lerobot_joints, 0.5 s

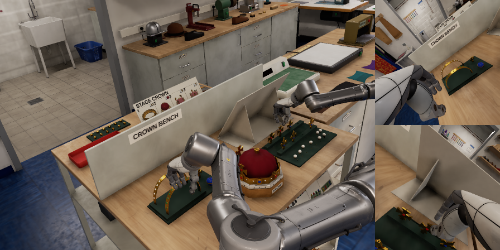R joints 49 62 -56 112 38 -66 65, 691 -286 969, 5 0 -100, 100 0 5, 5, tips 16 35 134, 17 67 135, 7 47 80, -11 44 71. L joints 44 98 -44 129 67 -58 56, 568 425 1101, 0 1 -100, -100 0 0, 34, tips 14 -26 134, 25 -75 135, 7 -75 135, -11 -76 131. Torso joints 755. Base. Camera -81 898 1797, 68 -53 -50, -66 -74 -11
{"right_j1.pos": 48.8, "right_j2.pos": 62.4, "right_j3.pos": -56.4, "right_j4.pos": 111.6, "right_j5.pos": 38.4, "right_j6.pos": -66.3, "right_j7.pos": 64.7, "right_grip.pos": 5, "right_thumb_x.pos": 16.0, "right_thumb_y.pos": 35.3, "right_thumb_z.pos": 134.3, "right_index_x.pos": 16.8, "right_index_y.pos": 66.7, "right_index_z.pos": 135.4, "right_middle_x.pos": 7.0, "right_middle_y.pos": 46.9, "right_middle_z.pos": 80.0, "right_ring_x.pos": -10.6, "right_ring_y.pos": 43.5, "right_ring_z.pos": 71.0, "left_j1.pos": 43.7, "left_j2.pos": 98.2, "left_j3.pos": -44.3, "left_j4.pos": 128.8, "left_j5.pos": 66.6, "left_j6.pos": -57.6, "left_j7.pos": 55.6, "left_grip.pos": 32, "left_thumb_x.pos": 14.4, "left_thumb_y.pos": -25.5, "left_thumb_z.pos": 134.2, "left_index_x.pos": 25.0, "left_index_y.pos": -75.4, "left_index_z.pos": 135.3, "left_middle_x.pos": 6.8, "left_middle_y.pos": -75.3, "left_middle_z.pos": 135.1, "left_ring_x.pos": -11.1, "left_ring_y.pos": -75.8, "left_ring_z.pos": 131.3, "t1.pos": 755.2, "forward.pos": 0.0, "left.pos": 0.0, "turn_left.pos": 0.0}

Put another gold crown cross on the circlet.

{"right_j1.pos": 47.2, "right_j2.pos": 61.1, "right_j3.pos": -58.3, "right_j4.pos": 109.7, "right_j5.pos": 35.3, "right_j6.pos": -64.2, "right_j7.pos": 66.0, "right_grip.pos": 0, "right_thumb_x.pos": 17.5, "right_thumb_y.pos": 52.9, "right_thumb_z.pos": 128.7, "right_index_x.pos": 19.2, "right_index_y.pos": 50.0, "right_index_z.pos": 129.7, "right_middle_x.pos": 7.3, "right_middle_y.pos": 46.9, "right_middle_z.pos": 75.8, "right_ring_x.pos": -10.6, "right_ring_y.pos": 43.5, "right_ring_z.pos": 68.8, "left_j1.pos": 43.7, "left_j2.pos": 98.2, "left_j3.pos": -44.3, "left_j4.pos": 128.8, "left_j5.pos": 66.6, "left_j6.pos": -57.5, "left_j7.pos": 55.6, "left_grip.pos": 33, "left_thumb_x.pos": 14.7, "left_thumb_y.pos": -25.4, "left_thumb_z.pos": 134.2, "left_index_x.pos": 25.0, "left_index_y.pos": -76.2, "left_index_z.pos": 135.2, "left_middle_x.pos": 6.8, "left_middle_y.pos": -75.3, "left_middle_z.pos": 135.0, "left_ring_x.pos": -11.0, "left_ring_y.pos": -75.1, "left_ring_z.pos": 131.2, "t1.pos": 755.1, "forward.pos": 0.0, "left.pos": 0.0, "turn_left.pos": 0.0}
